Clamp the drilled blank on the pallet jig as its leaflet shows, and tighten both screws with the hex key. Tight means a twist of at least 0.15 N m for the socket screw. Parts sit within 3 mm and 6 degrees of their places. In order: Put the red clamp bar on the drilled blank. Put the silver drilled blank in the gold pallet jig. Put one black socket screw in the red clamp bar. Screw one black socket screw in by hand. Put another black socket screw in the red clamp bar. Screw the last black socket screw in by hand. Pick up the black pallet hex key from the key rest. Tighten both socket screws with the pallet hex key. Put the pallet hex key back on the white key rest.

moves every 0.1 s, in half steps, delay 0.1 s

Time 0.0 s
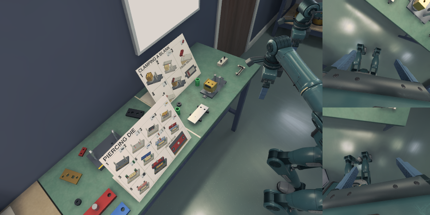C551 R644675467499600500538500593110e716644466 L594674406500600499538501593110e611634334

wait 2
R503502503499502502500
R508504509499504502500
R514506515497508503500
R519510520496512505500
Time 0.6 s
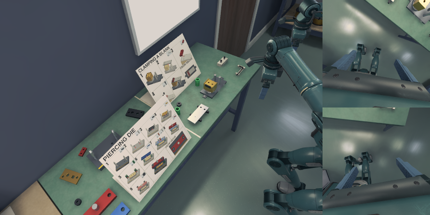C551 R646676469498600499540501591110e718646467 L594674406500600499538501593110e611634334

R524514526496514507500e530530511
R525518528494514507500e532536511
R525524528491516508500e530546517
R523532528491516510500e532556520
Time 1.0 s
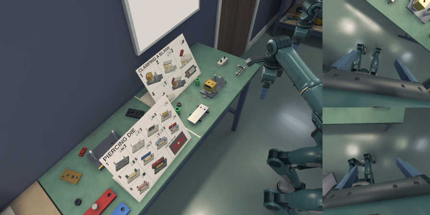C551 R651679474492600495550508586110e724654470 L594674406500600499538500593110e611634334

R520538525491516510500e529564523
R515542521489516509500
R508546517488514507500
R497550512488510507500e502576528
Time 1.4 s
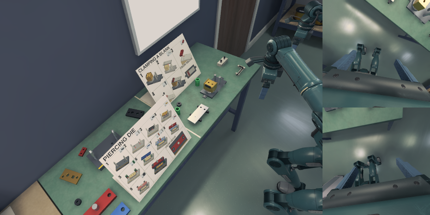C551 R654688479484598489558519579110e729669475 L594674406500600499538500593110e611634334

R484550504488508507500e489578530
R473550494490504507500e478580531
R462546487492500506500e468572530
R452538478494496505500e452564530
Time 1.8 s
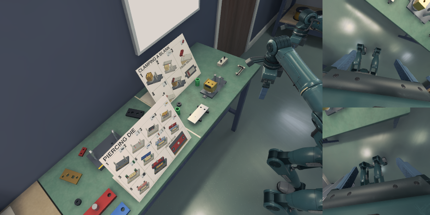C551 R649698478478596481559528575110e725685481 L594674406500600499538501593110e611634334

R444532469497494503500e440558528
R438526461501492504500e430548526 Le500500500
R434514456505490506500e424534524
R432504449509488505500e417520520 Le500500500
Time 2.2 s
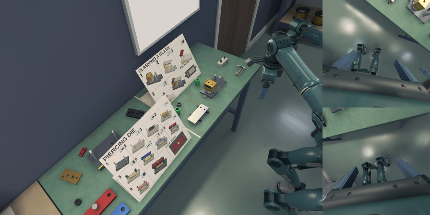C551 R637704471476595480554530578110e711695486 L594674406500600499538501593110e611634334

R435500446512488503500e418506516
R439492445515488504500e421494508 Le500504500
R445486446517488505500e422484504 Le499502502
R452482449519490506500e430476498
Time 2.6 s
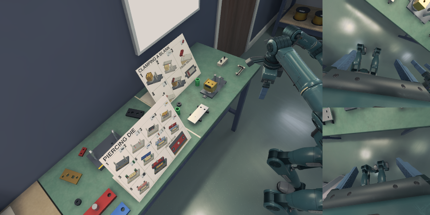C551 R624702460475596488546522586110e693694489 L593674406500600499538501593110e611634334

R458482452521490506500e437470496
R463482456521492506500e443468494
R468482459519494506500e450466492
R475482466519494506500e457466490
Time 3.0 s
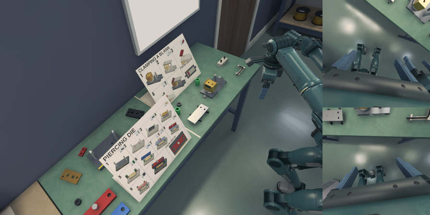C551 R616699450472596501541511591110e681687487 L594674406500600499538501593110e610634334

R479482471517496505500e464468489
R484486477513496504500e474472490
R489490482512498503500e481478492
R493492488507498504500e487486494
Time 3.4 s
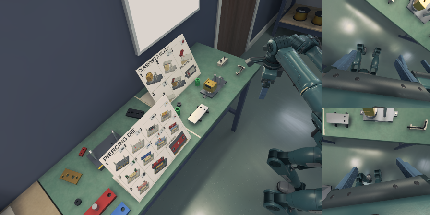C551 R612696445469595511538501592110e674681485 L593674406500600499538501593110e611634334

R496496493503498503500e493492496
hold
hold
R500500500500500500500
hold
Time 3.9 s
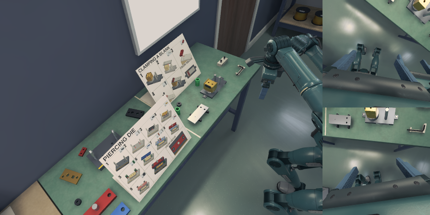C551 R612695444468594513538500593110e674680485 L594674406500600499538501593110e610634334

R500498500 L500498500
R499490502e500490500 L500490500e500490500
R500476500e500474500 L500476500e500474500
R500460500e500460500 L500460500e500460500
R500448500e498452499 L500448500e501456502
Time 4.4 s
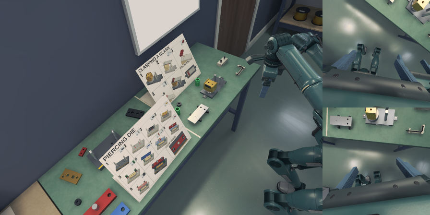C551 R612690444468594513538500593110e674676485 L593669406500600499538501593110e611629334

R500446500e496450499 L500446500e501456502
R502452501e498454499 L500452500e501458502
R500456500e500458500 L500458500e500458500
R500458500e500458500 L500458500e500458500
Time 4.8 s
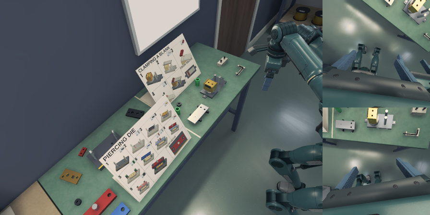C551 R612678444468594513537500593110e673666485 L594658406500600499538501593110e611620335

R500460500e500458500 L500460500e500458500
R500462500e500460500 L500460500e500458500
R500464500e502460501 L500464500e499458498
R500476500e504468501 L500476500e497462497
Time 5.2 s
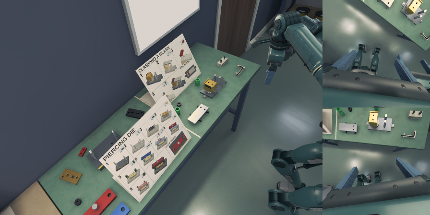C551 R612671444468594513537500593110e673657485 L594651406500600499538501593110e611612335

R500490500 L500490500
hold
hold
hold
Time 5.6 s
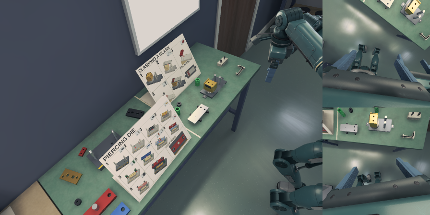C551 R612670444468594513538500593110e674655485 L593649406500600499538501593110e611609334

hold
hold
B501502499
B503504497
B505507495
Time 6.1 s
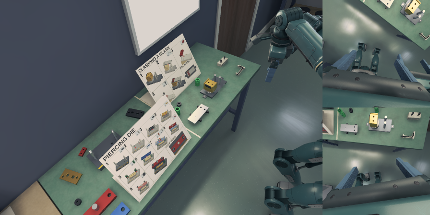C551 R611670444468594513538500593110e673655485 L593649406500600499538501592110e610609334

B506510493
B508513490
B510515488
B512518487
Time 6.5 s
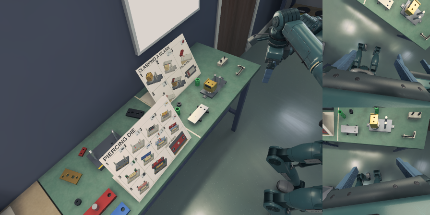C551 R608670442469594514541500591110e672655481 L589649405500600499541501591110e604609333

B513520486
B514522484
B516525481
B518527480
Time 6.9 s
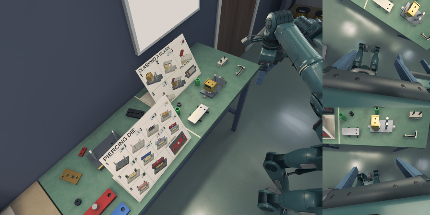C551 R604670439469594515544500590110e669655475 L583649403500600499545501589110e595609330

B519529478
B520530477
B522532476
B523534475
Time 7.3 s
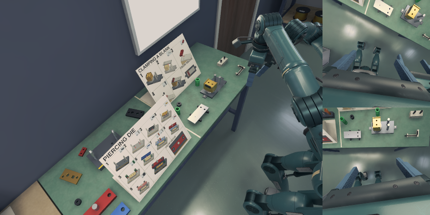C551 R597670436470594517550500586110e665655468 L574649401500600499551501586110e581609328

B524536474
B525537472
B525538472
B526539471
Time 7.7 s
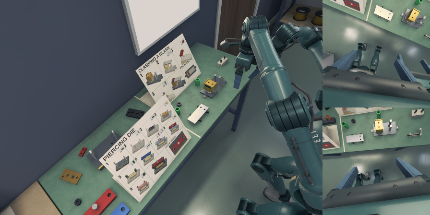C551 R589670433472594519557500582110e658655459 L563649400500600499557501582110e563609326

B527540470
B527540470
B527540470
B527541470
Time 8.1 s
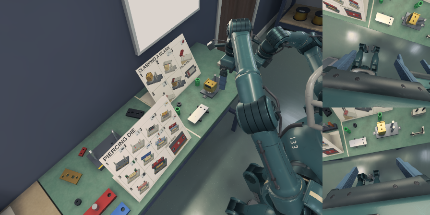C551 R579670429473594522564500577110e651655449 L550649399500600499564501577110e545609325

B528541469
B528541469
B527540470
B527540470
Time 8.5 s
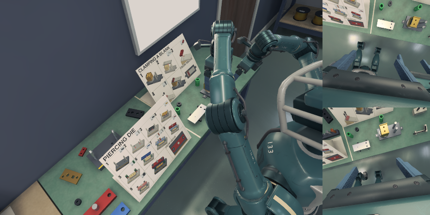C551 R569670427476594524571500571110e642655441 L537649399500600499571501571110e525609326

B526539471
B526539471
B525538472
B524536473
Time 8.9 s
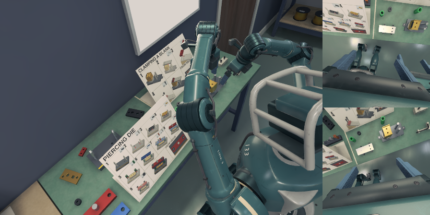C551 R559670426478594526576500565110e633655433 L525649401500600499577501564110e507609329

B523535474
B522533475
B521532476
B520530478
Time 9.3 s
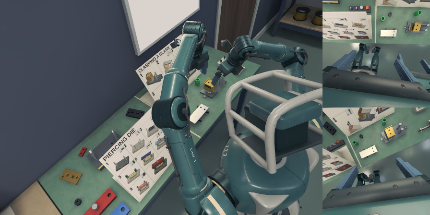C551 R551670425480594528581500559110e625655427 L515649403500600499581501559110e492609333

B519528479
B517526481
B516524482
B514522484
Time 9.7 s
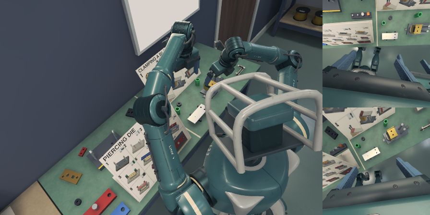C551 R544670425481594529584500554110e618655423 L507649405500600499584501554110e480609336

B513519486
B511516488
B509514489
B507512491
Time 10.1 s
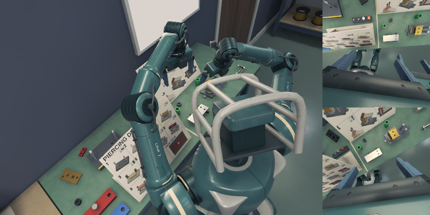C551 R540670426482594529586500551110e614655420 L502649407500600499586501551110e472609339

B505509494
B504506496
R502500501
hold
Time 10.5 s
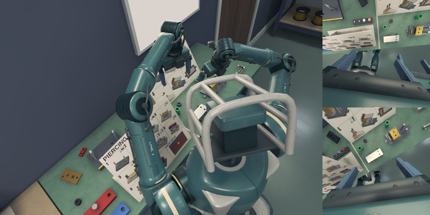C551 R538670426483594530587500550110e612655419 L500649407500600499587501549110e469609340

hold
hold
hold
L481510494499492498500
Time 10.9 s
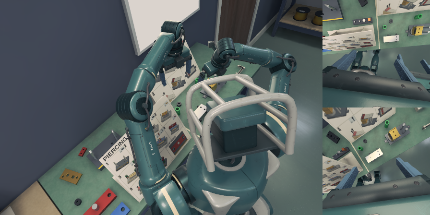C551 R538670426483594530587500550110e612655419 L500649407500600499587501549110e470609340

L462520489497482495495
L438530484496472493500
L423538480496464491493
L414544475495460490500e432500462
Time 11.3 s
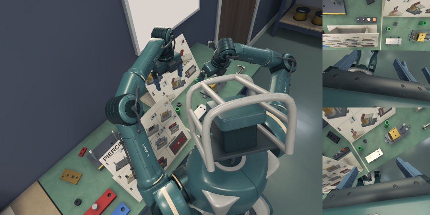C551 R538670426483594530587500550110e612655419 L489655404505600498576498565100e458609336

L410546474495458490496e435504460
L410544474495458490500
L407546475495458490497e420526466
L407546475493458490500e422534467
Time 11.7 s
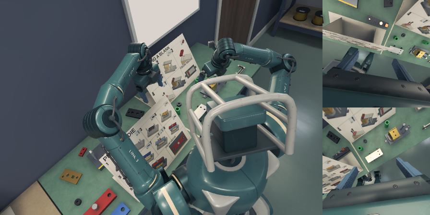C551 R538670426483594530587500550110e612655419 L470664399513599496553496585093e443612328

L407548475493458490496e422542467
L409546476495458490500e423550465
L409544478495458490496e430550463
L407546477495456490500e436552463
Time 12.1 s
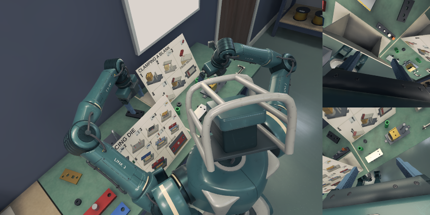C551 R538670426483594530587500550110e612655419 L448675393523597498520497598085e427621320

L409546478495458490496e444552463
L409546476496458491500e451548461
L409544478499458489496e454552457
L406546479501458490500e459552455
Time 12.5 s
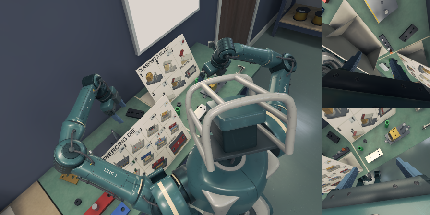C551 R538670426483594530587500550110e612655419 L431683389529596503493499600077e416632312

L406546479505458491496e463552454
L408544480507458492500
L408544480507458492496
L408546481507458492500e478548460
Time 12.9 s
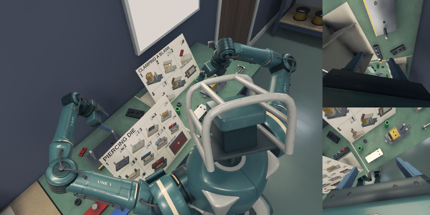C551 R538670426483594530587500550110e612655419 L412693385533593516463497593070e410642302

L404546480507456492497e479550465
L406544481507458490500e486540471
L404544478507458492496
L404544480507458492500
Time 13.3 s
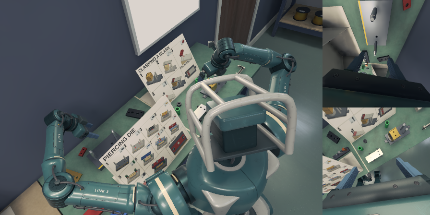C551 R538670426483594530587500550110e612655419 L392702381532589531436496577063e407651296

L404544480507458492496
L404546480507458492500
L406546481507458492497
L415554486509458492500
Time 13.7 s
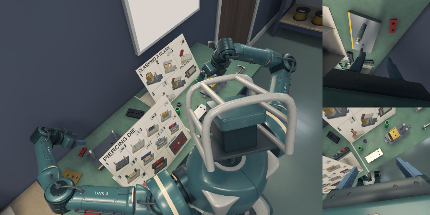C551 R538670426483594530587500550110e612655419 L372712377527586544416499554056e405658295

L431566493508462494500
L460572503506470495500
L484570512505478497500
L498560514502486499500e500518506
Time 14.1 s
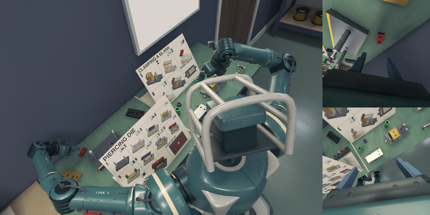C551 R538670426483594530587500550110e612655419 L362726378520582553406500534056e405665297

L501546511502490501500e501510502
L502526507
L501510502
hold
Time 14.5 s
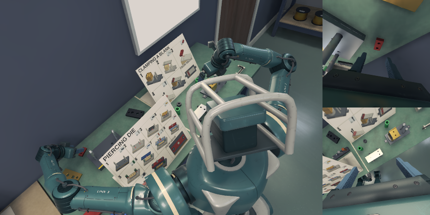C551 R538670426483594530587500550110e612655419 L362733379517582555404500530056e404667298

hold
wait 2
L502516507500500500492
L502534513500502500486
L504548516
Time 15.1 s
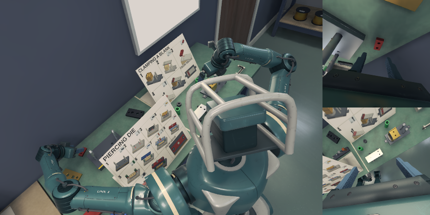C551 R538670426483594530587500550110e612655419 L363735380517582555405500530046e405669300

L502548513
L502544507
L499536502
L500520500
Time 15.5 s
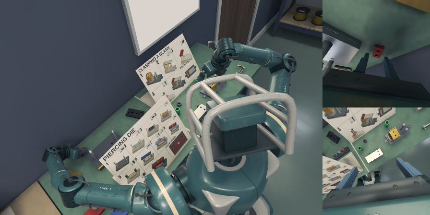C551 R538670426483594530587500550110e612655419 L363744382518582555405500530042e405674304

hold
hold
hold
L498502499500500500460
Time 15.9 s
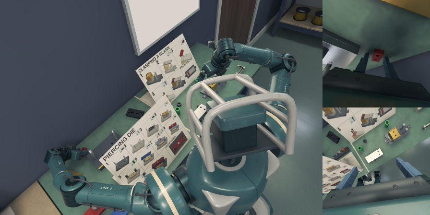C551 R538670426483594530587500550110e612655419 L363746382518582555405500530042e405674304

L500502500500500500460
L500500500500500500460
hold
hold
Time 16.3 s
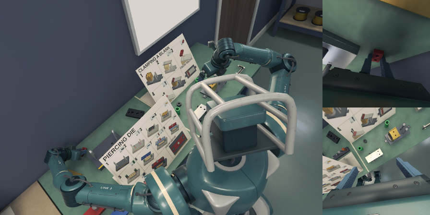C551 R538670426483594530587500550110e612655419 L363746382518582555405500530024e405674304

hold
L500496500
L501478498
L500456494
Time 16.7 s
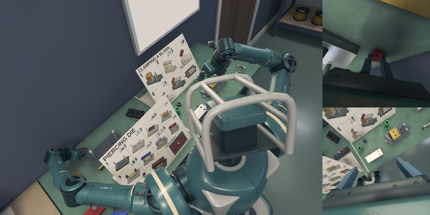C551 R538670426483594530587500550110e612655419 L363745382518582555405500530023e405673303

L501428490500498500500
L505410489500494500500
L520404487501484498500
L538408484501474498500
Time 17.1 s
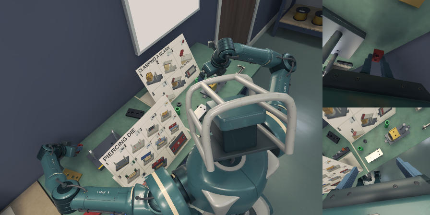C551 R538670426483594530587500550110e612655419 L364727379514582555403500525023e404664293

L553412484501466498500
L561414484501462498500e514488410
L565418485501460498500e513502427
L563416483500458500500e516498438
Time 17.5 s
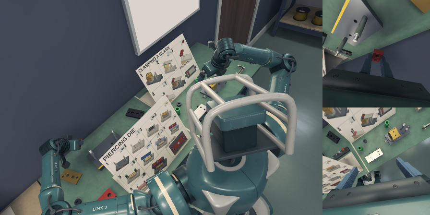C551 R538670426483594530587500550110e612655419 L376710376499582557400500499023e407660275

L563416483500458500500e513496456
L565418484501458498500
L563418483499458498500
L564418481499456498500
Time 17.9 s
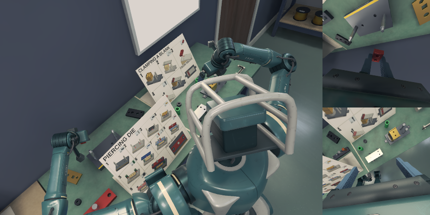C551 R538670426483594530587500550110e612655419 L389692372482582555405500469023e409660268

L564418481499456498500
L564420481499458498500
L560424480498460499500e504448522
L556428481498464499500
